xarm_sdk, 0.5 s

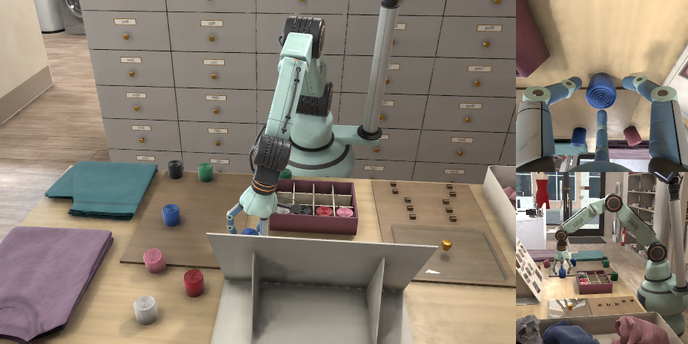R 507 -143 49, -1 -22 -98, 87 -49 10, 67, tips 0 -42 147, 36 21 147, -36 21 146. Base. Camera 1454 -8 822, -85 -10 -52, -11 99 -1
arm.set_servo_cartesian([506.8, -142.8, 48.7, 174.2, 11.4, 59.4])
arm.set_gripper_position(403)
arm.move_thumb(0.0, -41.8, 146.5)
arm.move_index(36.3, 20.7, 146.7)
arm.move_middle(-36.0, 20.7, 146.5)
base.move(0.0, 0.0, 0.0)

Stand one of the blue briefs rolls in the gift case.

arm.set_servo_cartesian([506.8, -142.7, 48.9, 174.2, 11.4, 59.4])
arm.set_gripper_position(294)
arm.move_thumb(0.0, -31.7, 146.6)
arm.move_index(27.8, 15.7, 146.7)
arm.move_middle(-28.4, 15.8, 146.5)
